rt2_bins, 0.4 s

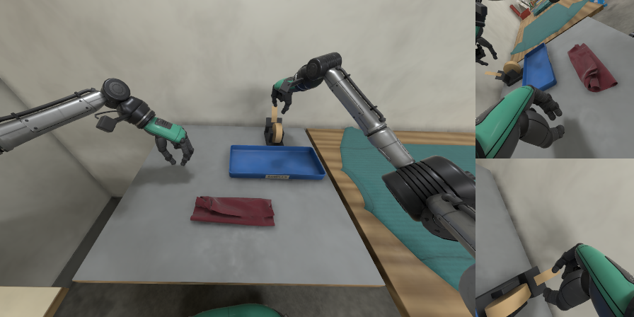R 726 -248 155, 25 -13 -96, 89 42 17, 18, tips 15 24 125, 15 70 125, 6 44 74, -10 40 66, -22 39 59. L 544 119 83, -9 0 -100, 1 100 0, 14, tips 15 -32 124, 23 -61 125, 6 -62 125, -10 -40 66, -22 -39 59. Base. Camera 177 -11 430, 71 -11 -69, -12 -99 3

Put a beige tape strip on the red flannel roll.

0 147 125 126 147 141 80 207 128 128 128 128 128 128 128 128 128 128 128 128 128 128 128 128 128 128 128 128 128 216 128 128 128 128 128 128 128 128 128 128 128 128 128 128 128 128 128 128
